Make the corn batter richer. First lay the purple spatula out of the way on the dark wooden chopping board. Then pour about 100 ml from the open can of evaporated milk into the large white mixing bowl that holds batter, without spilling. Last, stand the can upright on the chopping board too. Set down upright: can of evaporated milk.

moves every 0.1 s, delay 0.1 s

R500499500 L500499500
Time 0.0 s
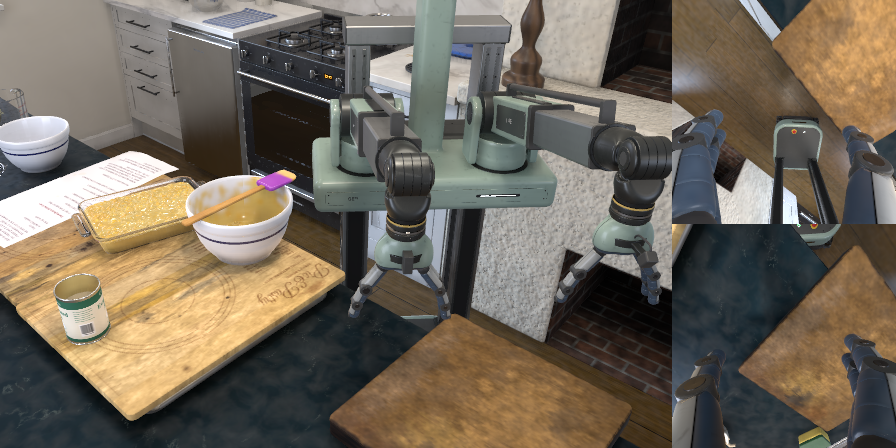C531 R524664447500600500600500504126t500425646i512574647m488574647e523608472 L609659451501600499400501495126t500575645i512426647m488426647e608604475

R500496500 L500496500
R500489501e500491500 L500489501e500490500
R500480501e500481500 L500480501e500481500
R500472501e500473500 L500472501e500473500
R500470500e500471500 L500470500e499470500
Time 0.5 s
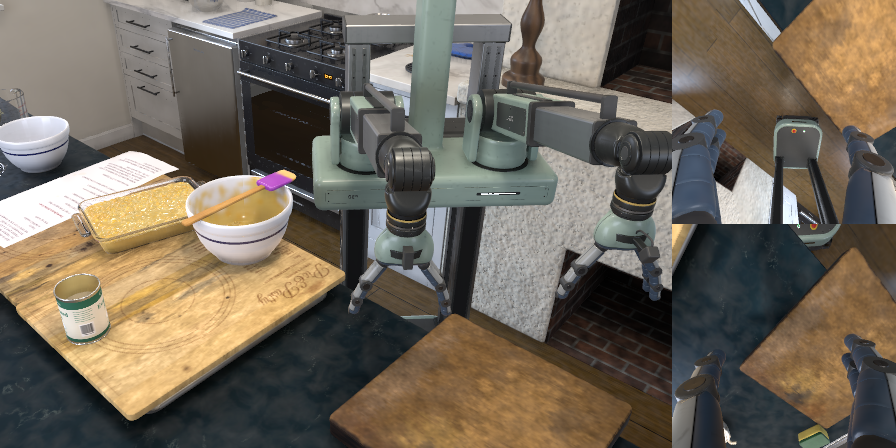C531 R524659447500600500600500504126t500425646i512574647m488574647e523603472 L609654451501600499400501495126t500575645i512426647m488426647e608599475

R500470500e500472500 L500470500e500471499
R500475500e500476500 L500475500e499476499
R500484501e500485500 L500484501e500485500
hold
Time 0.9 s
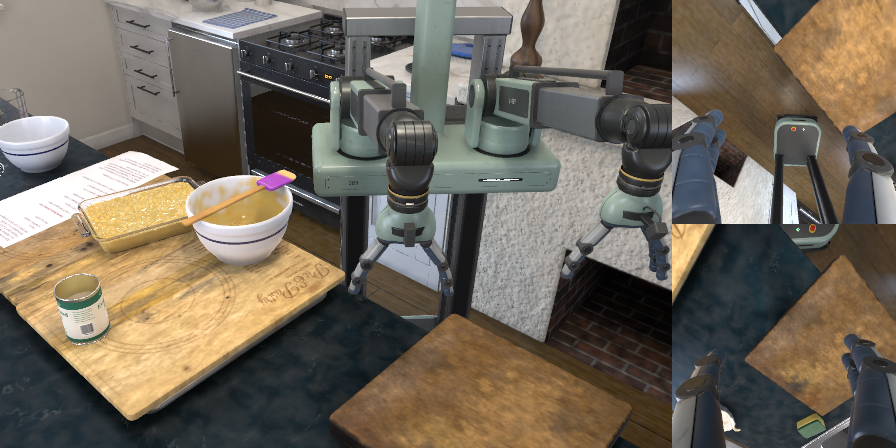C531 R524650447500600500600500504126t500425646i512574647m488574647e523594472 L609645451501600499400501495126t500575645i512426647m488426647e608590475

hold
L500499500
hold
hold
R492495506t500502500i500498500m500498500
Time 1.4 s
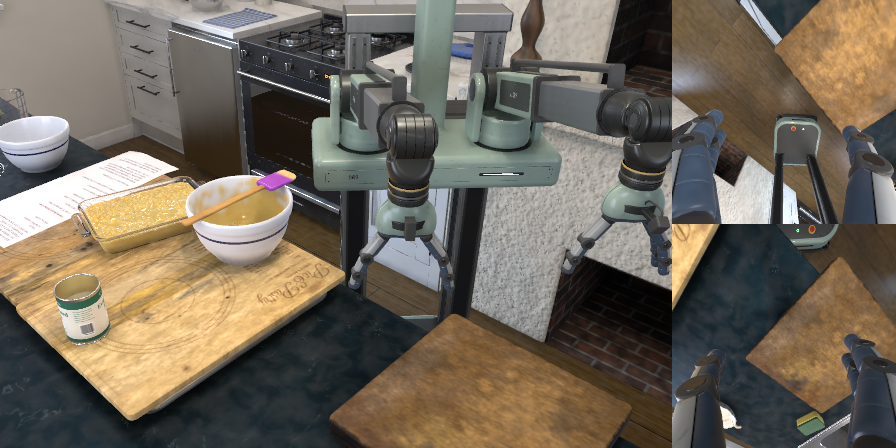C531 R524649448500600500600500504126t500425646i512574647m488574647e523594472 L609644451501600499400501495126t500575645i512426647m488426647e608590475

R482491513500502500500t500511500i500489500m500489500
R468488523499505500500t500512500i500488500m500488500
R457488530499509500500t500510499i500489499m500489499
R450489537499513500500t500507499i500490499m500490499
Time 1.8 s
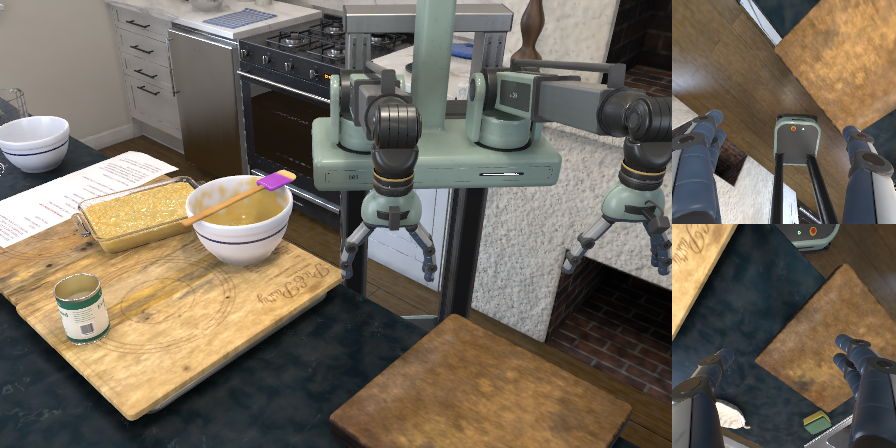C531 R515646454500600499600500499107t500437646i512561647m488561647e515591479 L609644451501600499400501495126t500575645i512426647m488426647e608590475

R448490541499515501500t500506500i500489500m500489500
R448491544499517501500t500506500i500488500m500488500
R448490544499517501500t500506500i500487500m500487500
R451491545499517501500t500507500i500488500m500488500
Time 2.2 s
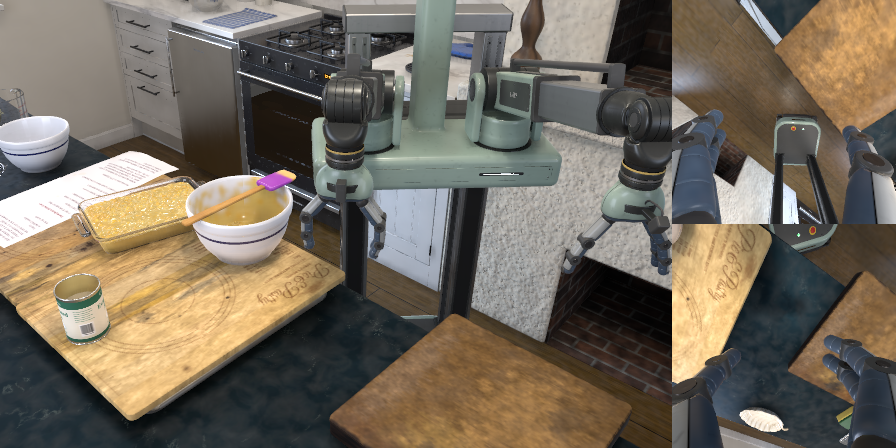C531 R496643469499600498598500480086t500444646i512547647m488547647e500589494 L609644451501600499400501495126t500575645i512426647m488426647e608590475

R454491546499517501500t500508500i500488500m500488500
R456491548499517501500t500509500i500488500m500488500
R457491549499518501500t500509500i500495500m500495500
R456491551499517501500t500509500i500495500m500495500
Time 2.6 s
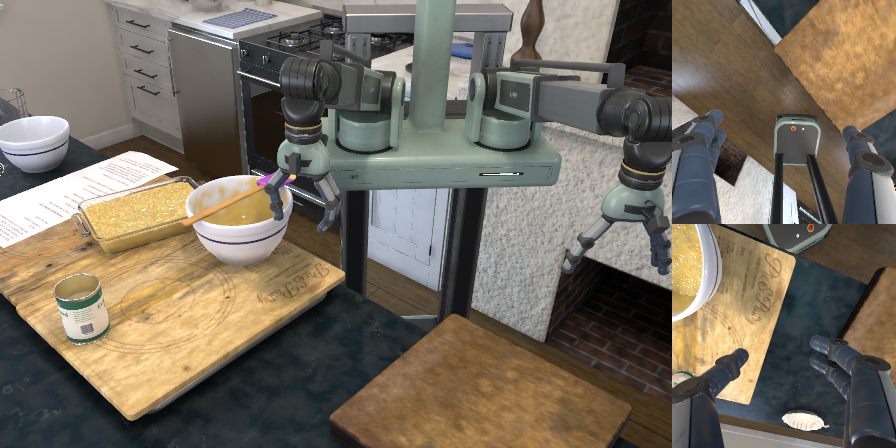C531 R480640485498600496592500460064t500454646i512535647m488535647e488588510 L608644451501600499400501495126t500575645i512426647m488426647e608590475

R455492552499517501500t500509500i500496500m500496500
R455493552499517501500t500507500i500499500m500499500
R456495551499517501500t500506499i500494499m500494499
R457496550500515501500t500504500i500499500m500499500
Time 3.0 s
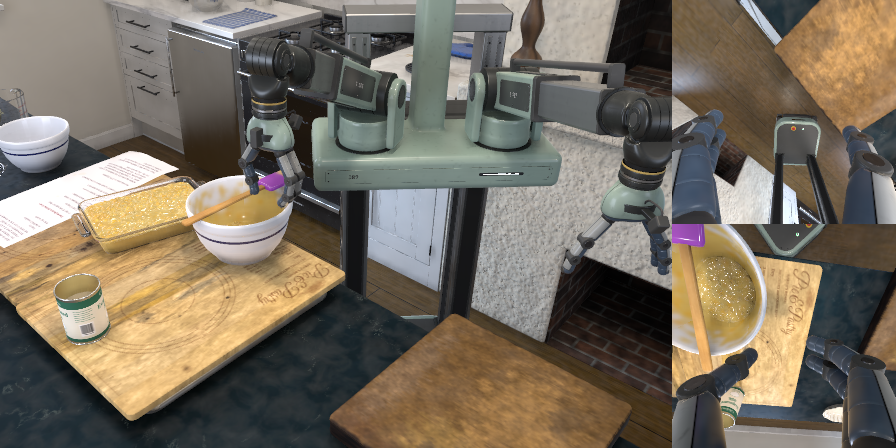C531 R464637503496600495581500442051t500463645i512532646m488532646e477587527 L608644451501600499400501495126t500575645i512426647m488426647e608590475

R458496550500512501500t500503500i500498500m500498500
R461498547500508501500t500512498i500492499m500492499
R467500543t500502500i500501500m500501500
R475506535
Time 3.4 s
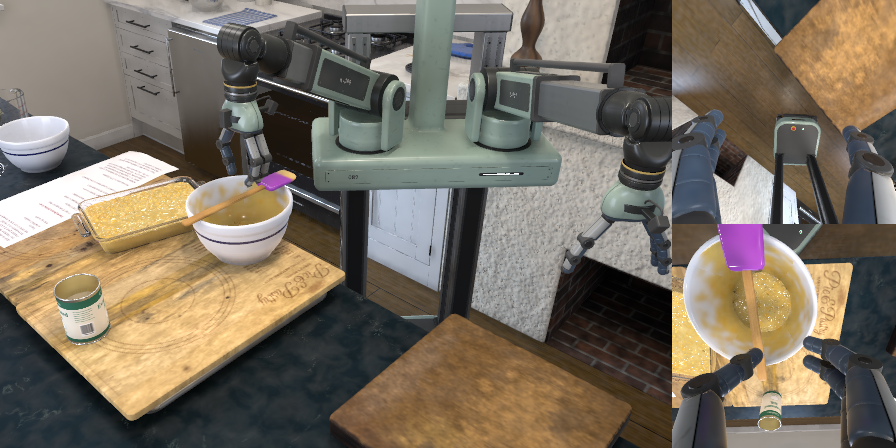C531 R450637520495600494574500433038t500472644i512526646m488526646e467587541 L608644451501600499400501495126t500575645i512426647m488426647e608590475

R482510526
R490508515501500500500
R496504506
hold
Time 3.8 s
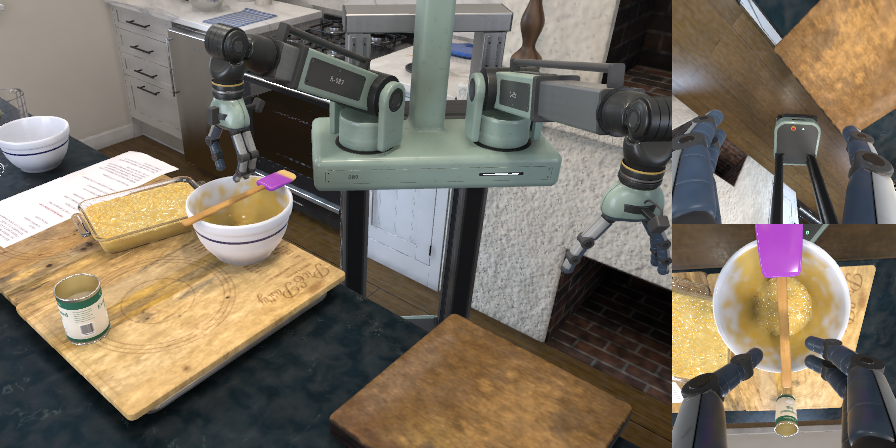C531 R446640527496600495574500433046t500468645i512531646m488531646e464589547 L608644451501600499400501495126t500575645i512426647m488426647e608590475

hold
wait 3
R500498500
hold
hold
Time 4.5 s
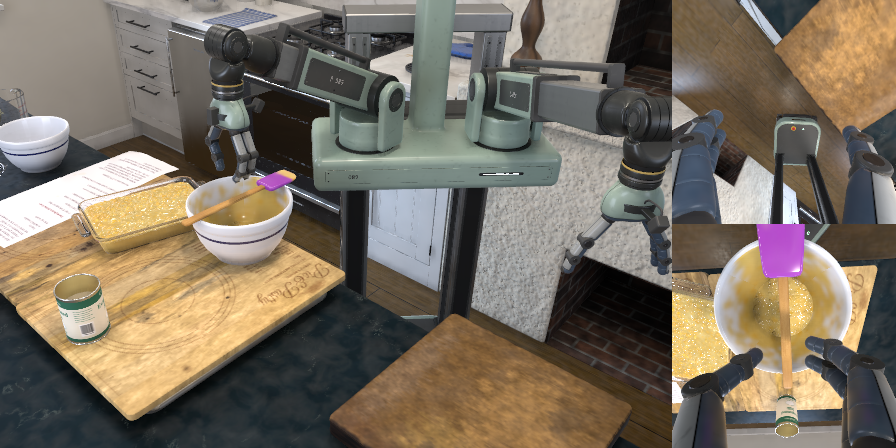C531 R446640527495600495574500433046t500468645i512531646m488531646e464589547 L608644451501600499400501495126t500575645i512426647m488426647e608590475

R501499500
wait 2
R506504506501500499500
R511509511503500497500t500505500i500496500m500496500
R514519513506500495500
R513526510508500493500i500495500m500495500
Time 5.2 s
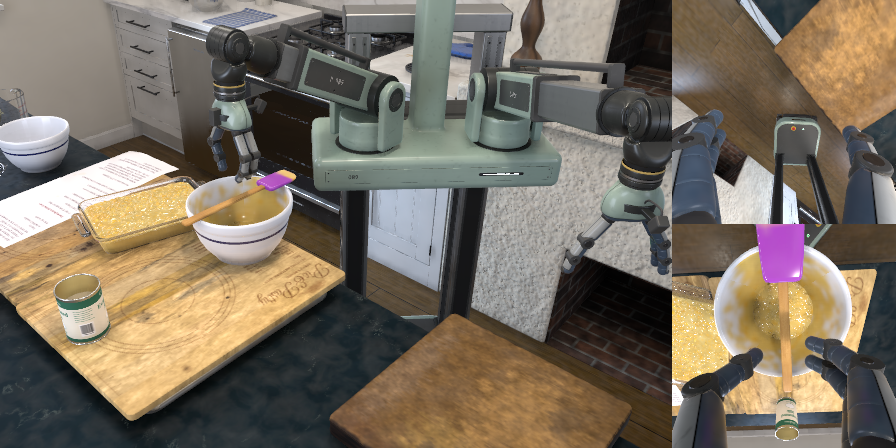C531 R448642529497600497574500433043t500470645i512529646m488529646e465592548 L608644451501600499400501495126t500575645i512426647m488426647e608590475

R508530506t500505500i500496500m500496500
R504528503504500497500i500496500m500496500
R501522501t500504500i500496500m500496500
R501516500i500498500m500498500
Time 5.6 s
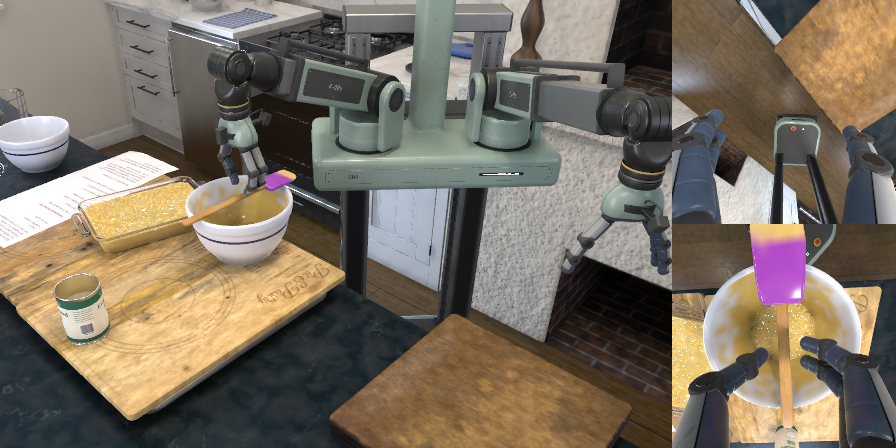C531 R451652531503600504574500433032t500476645i512524646m488524646e465600547 L608644451501600499400501495126t500575645i512426647m488426647e608590475

R501509500t500506498i500495499m500495499
Rt500504500i500496500m500496500
R500500501t500504501
Rt500502501i500497501m500497501
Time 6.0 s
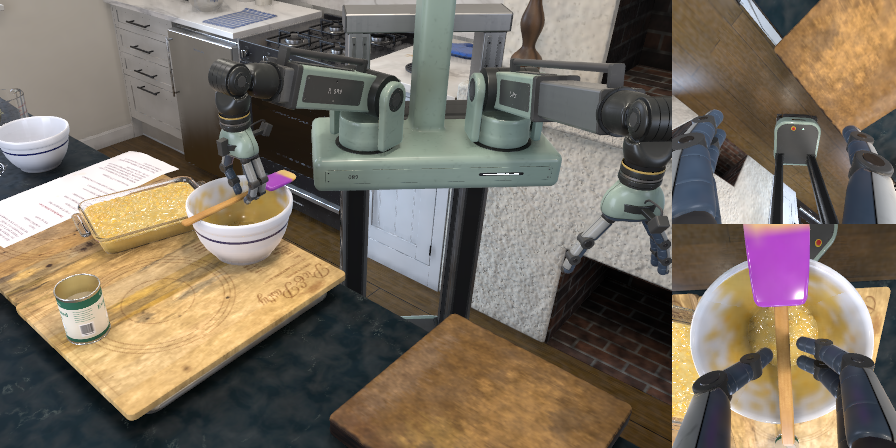C531 R451655531503600504574501433023t500480645i512520646m488520646e465602547 L608644451501600499400501495126t500575645i512426647m488426647e608590475

Rt500504501i500496501m500496501
Rt500505500i500496500m500496500
R501499500t500505500i500495500m500495500
Rt500505500i500494500m500494500
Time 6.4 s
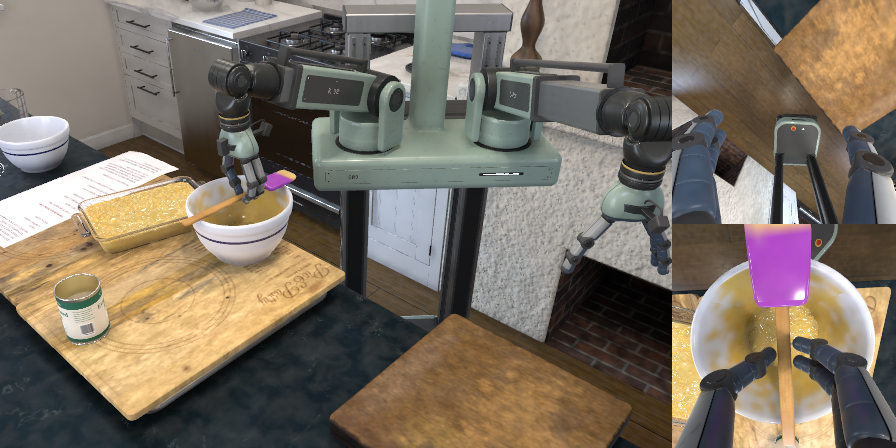C531 R451655531503600504574501433015t500485646i512516647m488516647e465602547 L608644451501600499400501495126t500575645i512426647m488426647e608590475

Rt500501500m500498500
Rt500504498i500498499m500498499
Rt500509496i500495497m500494497
Rt500514494i500491496m500491496
Rt500514494i500490496m500490496
hold
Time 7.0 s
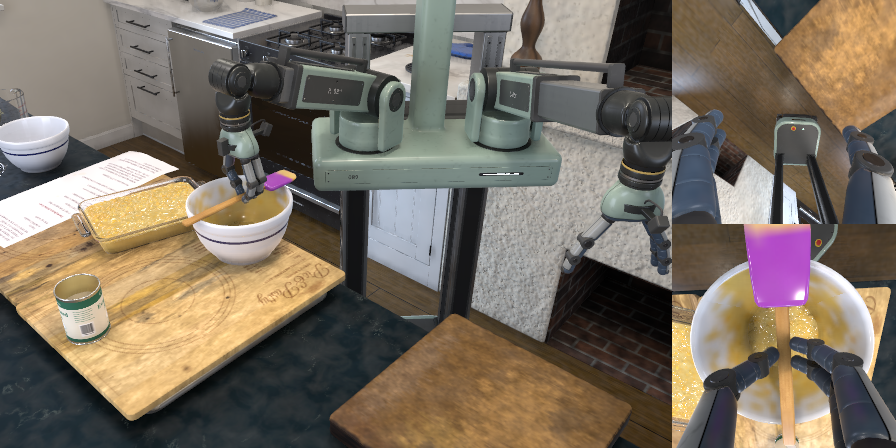C531 R451655531503600504574501433010t500487645i512514647m488514647e465602547 L608644451501600499400501495126t500575645i512426647m488426647e608590475

R500499500m500490496
R497493494
R493486486
R493479472
R497475460
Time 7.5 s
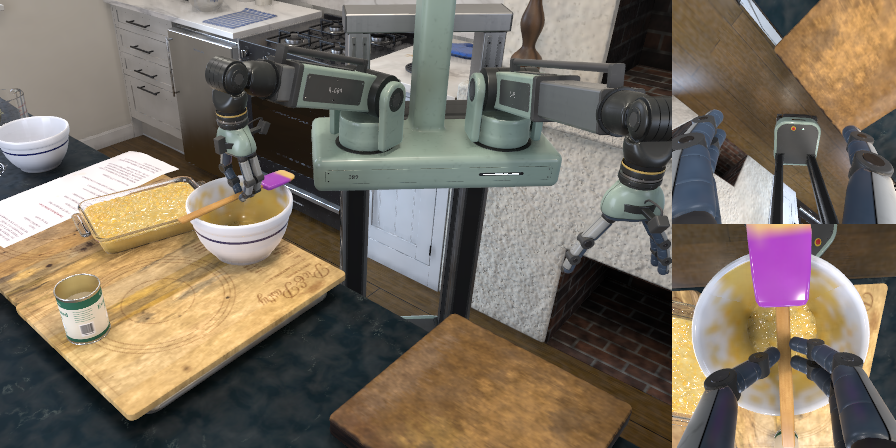C531 R449652527503600504574501433010t500487645i512514647m488514646e463599543 L608644451501600499400501495126t500575645i512426647m488426647e608590475

R507478450500501500500
R516483446
R527490445
R537495447
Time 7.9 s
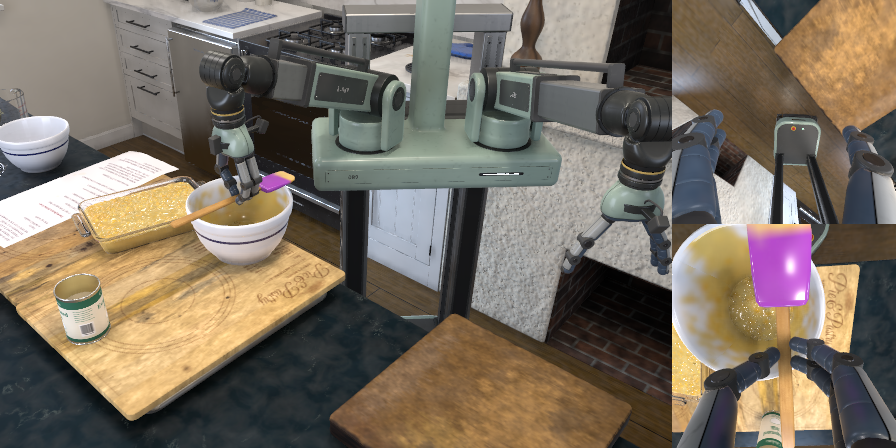C531 R453646509503600505573501432010t500487645i512514647m488514646e464593526 L608644451501600499400501495126t500575645i512426647m488426647e607590475

R543498449499501499500
R545499451
R546501453
R548505455499501500500
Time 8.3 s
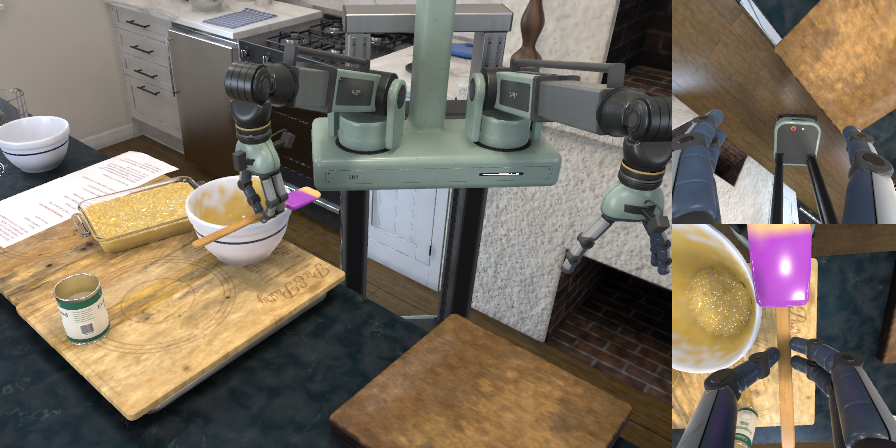C531 R468645491504600505573501432010t500487645i512514647m488514646e476592511 L608644451501600499400501495126t500575645i512426647m488426647e607590475

R550508457
R551509459500501500500
R551510460
R552511461499501499500
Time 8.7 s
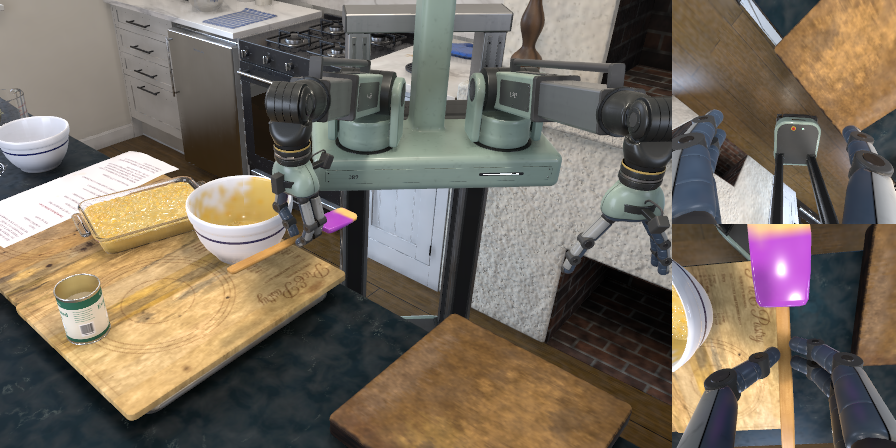C531 R486649476503600505572501431010t500487645i512514647m488514646e490595497 L608644451501600499400501495126t500575645i512426647m488426647e608590475

R553513462499501499500
R553515463
R552517464500501500500
R550520465
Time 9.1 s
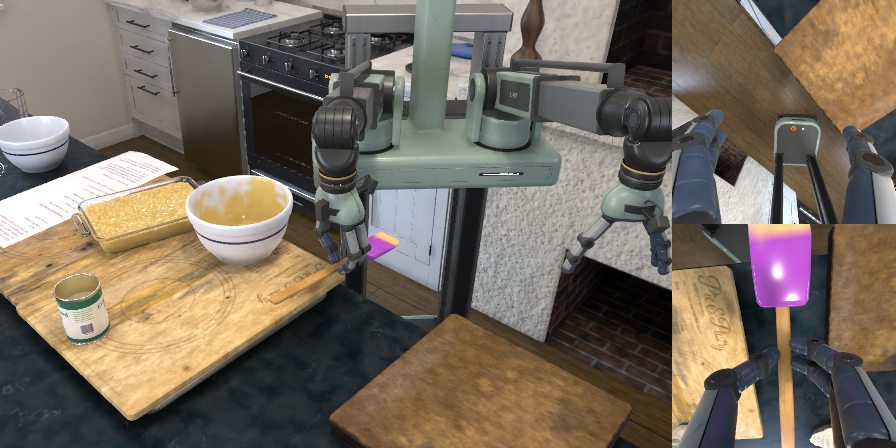C531 R504654463503600505571501430010t500487645i512514647m488514646e505599485 L609644451501600499400501495126t500575645i512426647m488426647e608590475

R550523467499501500500
R549526468499501499500
R548528469
R545531470
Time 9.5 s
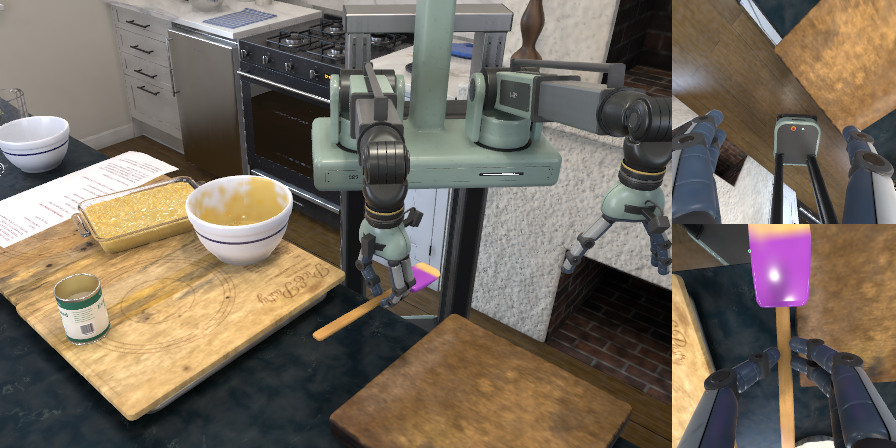C531 R521663451504600504571501429010t500487645i512514646m488514646e519606473 L609644451501600499400501495126t500575645i512426647m488426647e608590475

R541536473
R537541477
R528542484
R521539491
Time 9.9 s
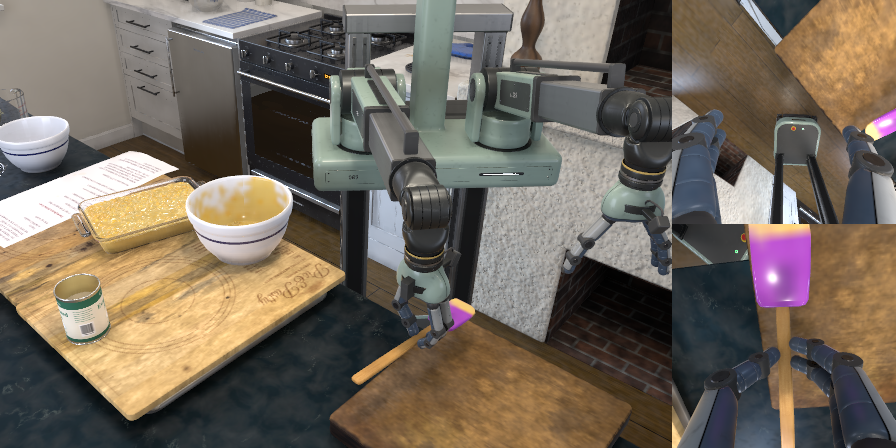C531 R535677442504600504570500429010t500487645i512514646m488514646e530618465 L609644451501600499400501495126t500575645i512426647m488426647e608590475

R512533496
R507527499
R503517499
R501507500500501500500
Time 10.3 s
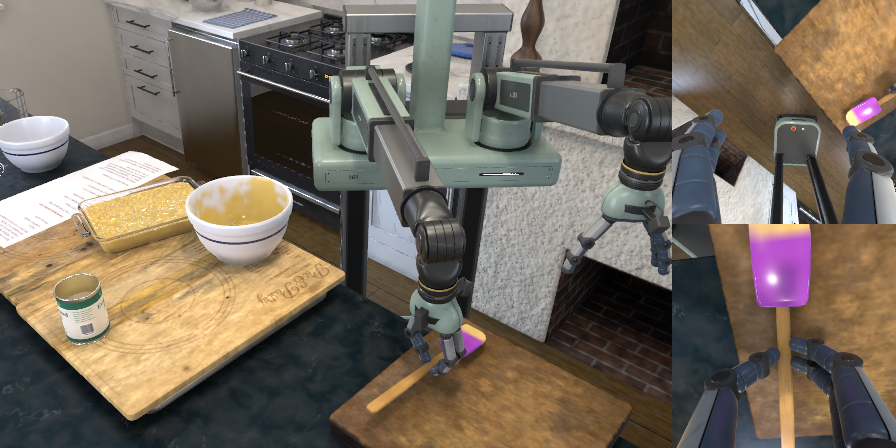C531 R538688441504600504571500429010t500487645i512514646m488514646e533627464 L609644451501600499400501495126t500575645i512426647m488426647e608590475

hold
R499499501
hold
hold
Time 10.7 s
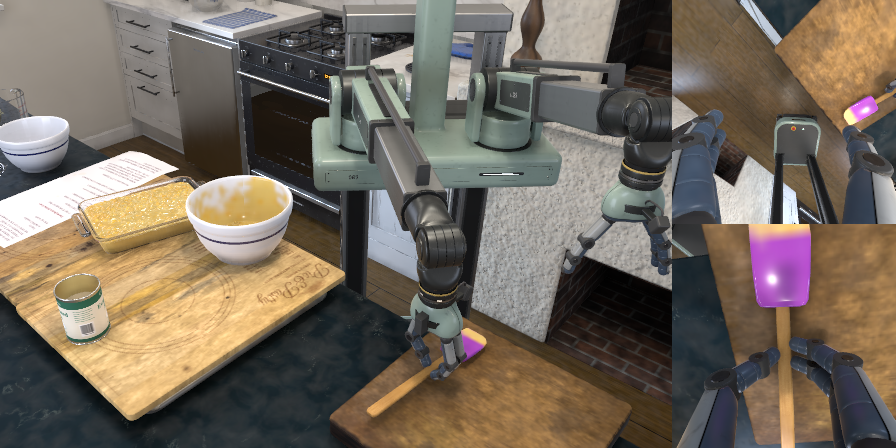C531 R538688441504600504570500428010t500487645i512514646m488514646e533627464 L609644451501600499400501495126t500575645i512426647m488426647e608590475

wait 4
R499499501
R499501501
R500504501
R501505501
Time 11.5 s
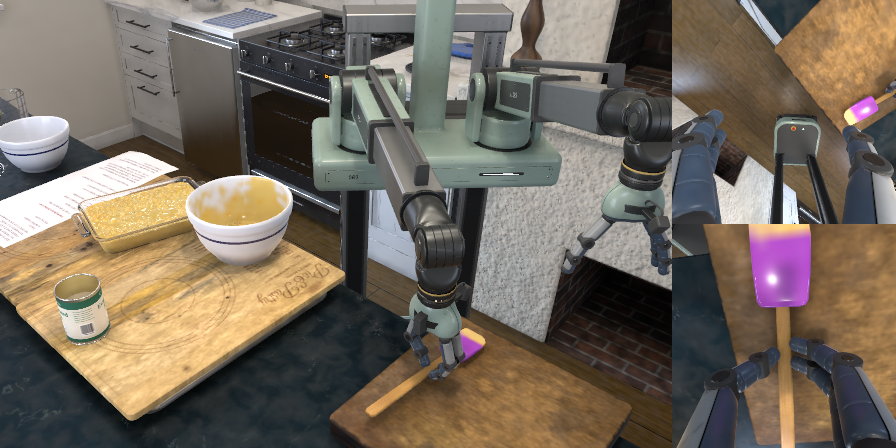C531 R538689441504600504570500428010t500487645i512514646m488514646e533628464 L609644451501600499400501495126t500575645i512426647m488426647e608590475

R501505501
R501505501
R501505501
R500505501
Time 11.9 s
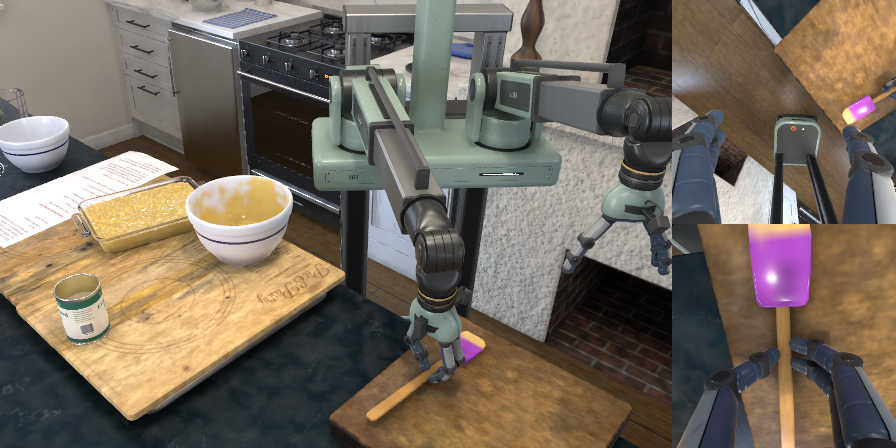C531 R538691441504600504570500428009t500487645i512514646m488514646e533629464 L609644451501600499400501495126t500575645i512426647m488426647e608590475

R500499500t500507498i500494498m500495499
Rt500501500i500499500m500499500
Rt500498500i500502500m500502500
Rt500496500i500504500m500504500
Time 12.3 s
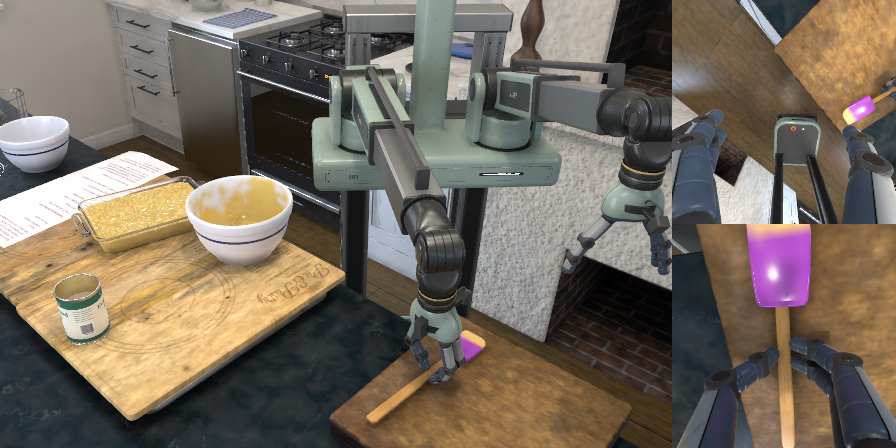C531 R538691441504600504570500428012t500486646i512515647m488515646e533629464 L609644451501600499400501495126t500575645i512426647m488426647e608590475

Rt500490500i500509500m500510500
Rt500484499i500512500m500515500
Rt500484499m500516500
Rt500491500m500513500
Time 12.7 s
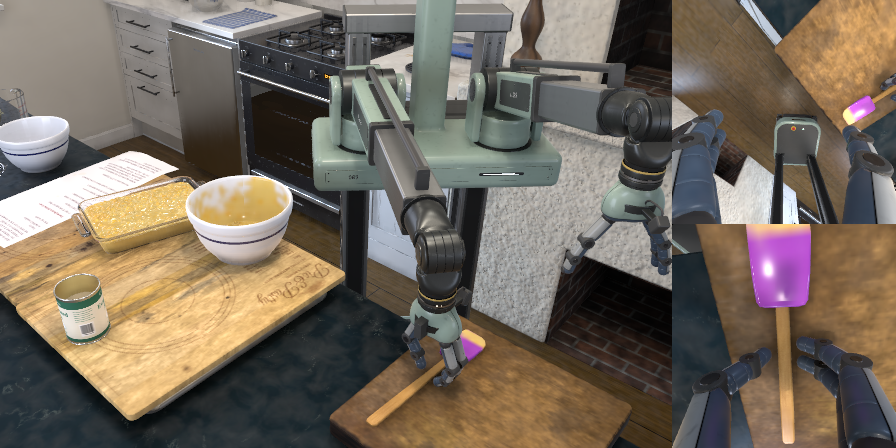C531 R538691441504600504570500428037t500472645i512525647m488527646e533629464 L609644451501600499400501495126t500575645i512426647m488426647e608590475

Rt500501500i500500499m500507500
R500498500t500505501i500498500
R500495500m500500501
R499487501m500496500
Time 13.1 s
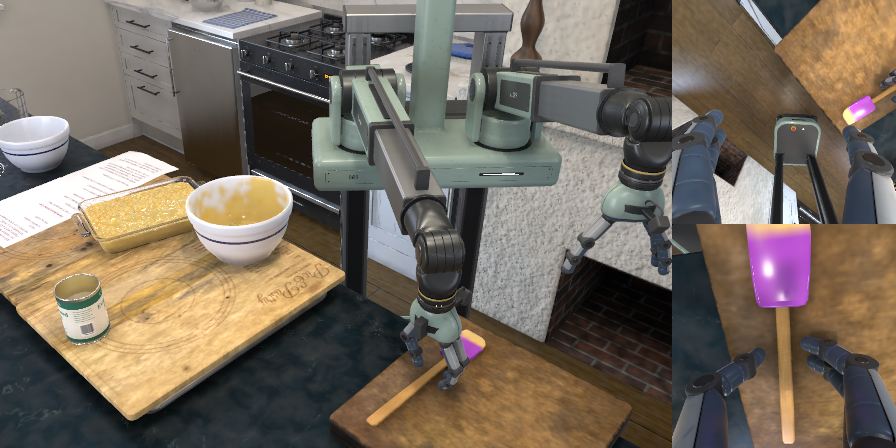C531 R538691441504600504570500428040t500473646i512525647m488533646e533629464 L609644451501600499400501495126t500575645i512426647m488426647e608590475

R497477503t500501500m500493500
R490465506m500493500
R482456511500501499500
R470452517499505498500
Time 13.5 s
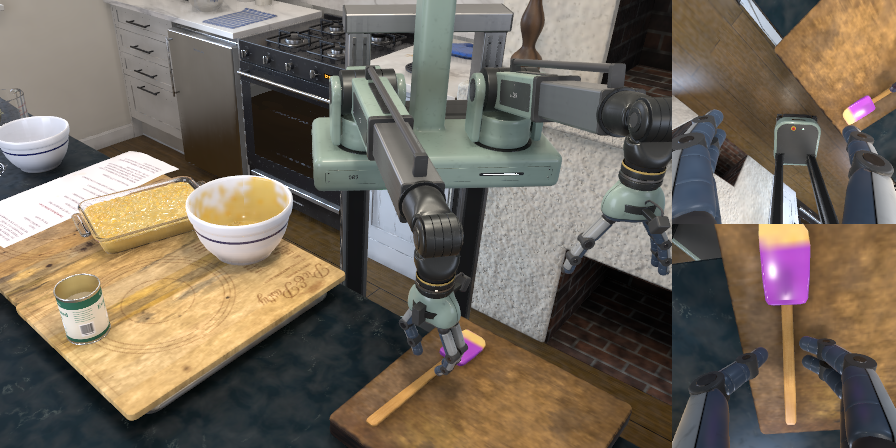C531 R535680443504600504570500428035t500474646i512525647m488526646e530620466 L609644451501600499400501495126t500575645i512426647m488426647e608590475

R460454523498510496500t500498500i500502500m500501500
R454462523498515493500m500501500
R454470520497518491500t500496500i500505500m500504500
R455477517497519490500m500503500
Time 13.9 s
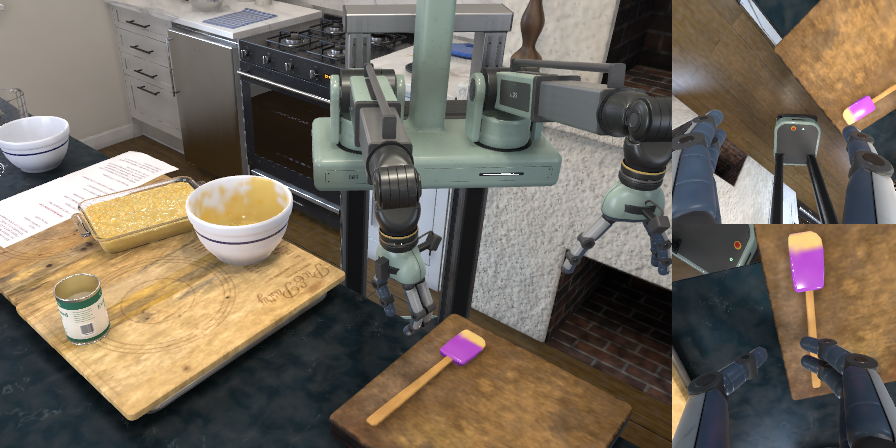C531 R521666450512599500558493418039t500472646i512527647m488527647e514609475 L609644451501600499400501495126t500575645i512426647m488426647e608590475

R456481517497520490500t500495500i500505500m500505500
R457485517497520490500i500504500
R457487518497521491500t500495500i500505500m500505500
R457488518497521491500t500495500i500505500m500505500
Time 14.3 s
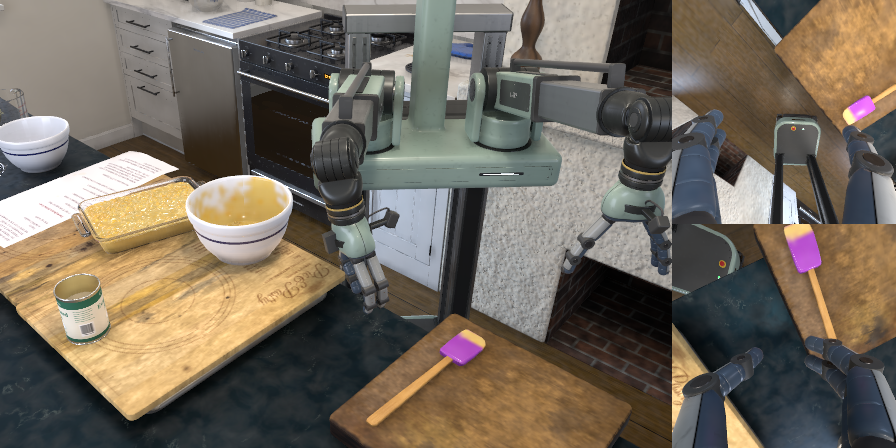C531 R506661456523597491535484408048t500467646i512532647m488532647e496605486 L609644451501600499400501495126t500575645i512426647m488426647e608590475

R456488519497521490500t500495500i500505500m500505500
R456489518497520490500t500494500i500506500m500506500
R456490518497520490500t500495500i500505500m500505500
R456490517497520490500t500493500i500507500m500507500
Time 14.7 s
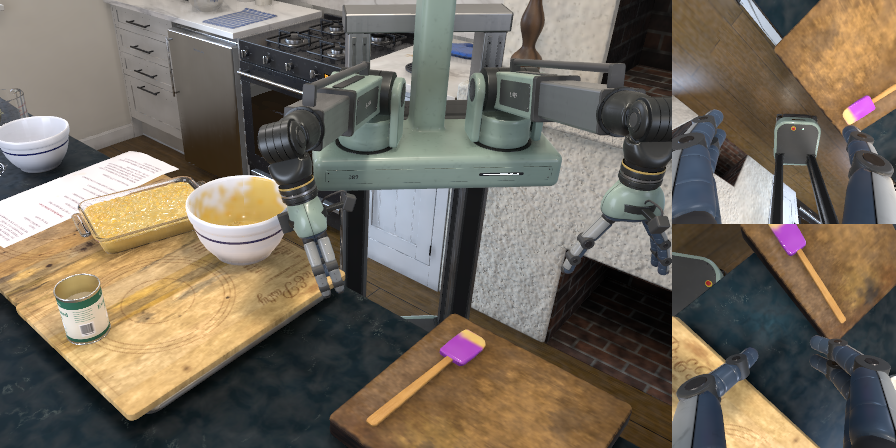C531 R491657462531593481508478403061t500460646i512538647m488538647e480605497 L608644451501600499400501495126t500575645i512426647m488426647e608590475

R456491517497521490500
R456492516497521491500t500493500i500508500m500508500
R456494515496521491500
R456494516496520490500t500492500i500508500m500508500
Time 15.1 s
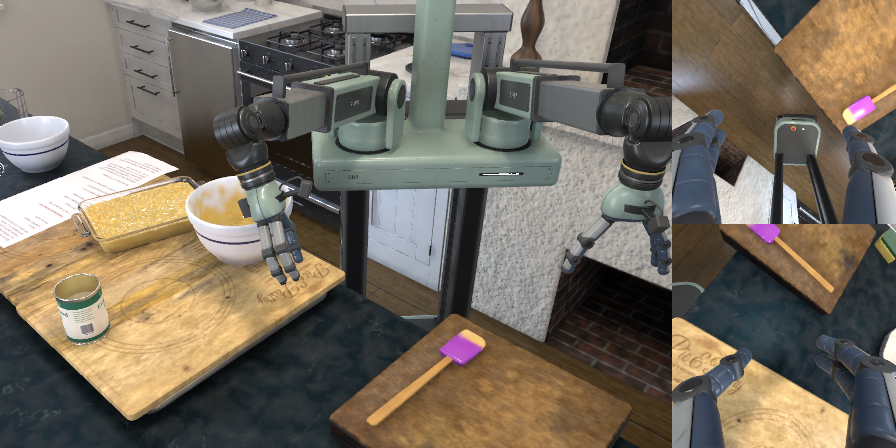C531 R475654467535588469481474405076t500453646i512546647m488546647e465605508 L608644451501600499400501495126t500575645i512426647m488426647e608590475

R455495516496520490500
R455497517497520490500t500493500i500507500m500507500
R455500516497521490500
R454501515497521490500t500494500i500506500m500506500
